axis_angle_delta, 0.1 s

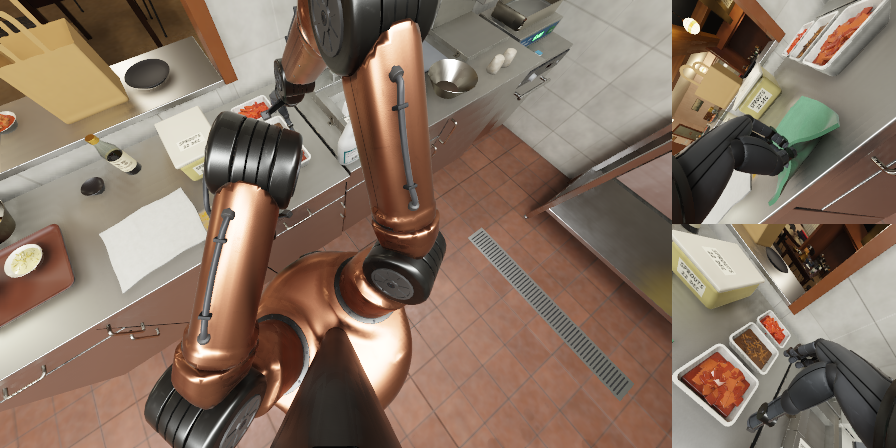R 559 -203 225, 0 0 -100, 100 0 0, 81, tips 13 -10 103, 18 89 104, 3 90 105, -11 90 102. L 414 18 59, 13 1 -99, -99 -9 -13, 0, tips 16 -41 101, 15 -50 104, 4 -35 104, -11 -39 102. Camera 27 -31 737, 30 -20 -93, -56 -83 0

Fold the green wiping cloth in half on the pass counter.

right position: 0.0 0.0 0.0
left position: 0.9 0.2 1.1; rotation: -0.25 0.78 0.57 3.5; thumb: 0.1 -2.6 -1.8; index: 0.2 1.8 -0.8; middle: 0.1 0.8 -0.5; ring: 0.0 -0.1 0.0
